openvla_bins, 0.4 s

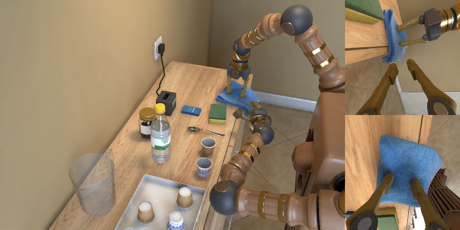R 271 -100 1400, 0 80 60, 86 31 -41, 44. L 318 -24 1282, 7 -42 90, 7 -90 -43, 23. Camera 789, 0 -80 -60

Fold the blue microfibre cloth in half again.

128 128 128 128 128 128 111 127 130 124 128 128 128 59
